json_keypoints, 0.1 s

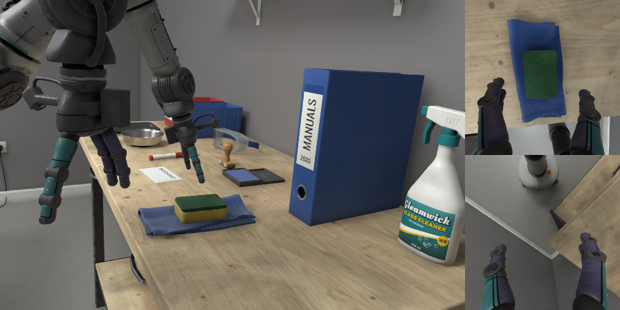R 326 21 202, 0 0 -100, 0 100 0, 83, tips 0 -50 96, 8 49 97, -8 49 97. L 272 408 108, 24 14 -96, 57 -82 2, 83, tips 0 50 96, 8 -49 97, -8 -49 97. Camera 550 -258 337, -28 92 -26, 95 31 6
{"right": {"points": [325.4, 20.8, 322.4, 325.6, -30.9, 202.4, 325.6, 72.3, 202.3], "thumb": [0.0, -49.8, 96.1], "index": [7.6, 49.0, 96.9], "middle": [-7.6, 49.0, 96.9]}, "left": {"points": [243.5, 390.9, 223.3, 301.6, 365.5, 109.1, 243.1, 450.5, 107.1], "thumb": [0.0, 50.3, 96.1], "index": [7.6, -49.4, 96.5], "middle": [-7.6, -49.1, 96.8]}}

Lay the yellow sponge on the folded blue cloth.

{"right": {"points": [325.3, 20.6, 322.4, 325.5, -31.0, 202.4, 325.5, 72.2, 202.4]}, "left": {"points": [237.8, 386.0, 261.0, 295.7, 360.6, 146.7, 237.1, 445.6, 144.7], "thumb": [0.0, 49.5, 96.2], "index": [7.6, -49.4, 96.6], "middle": [-7.6, -49.7, 96.8]}}
